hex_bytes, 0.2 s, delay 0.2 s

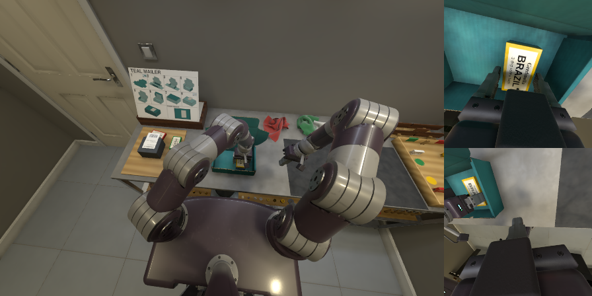R 306 707 353, -31 95 3, 95 31 -10, 0. L 113 825 418, 0 100 0, 100 0 -10, 72. Base. Head 6 58. Camera 862, 0 85 53, 100 0 0

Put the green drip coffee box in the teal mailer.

800800800800800800FFF81570F62A8008008003C3800800800800800
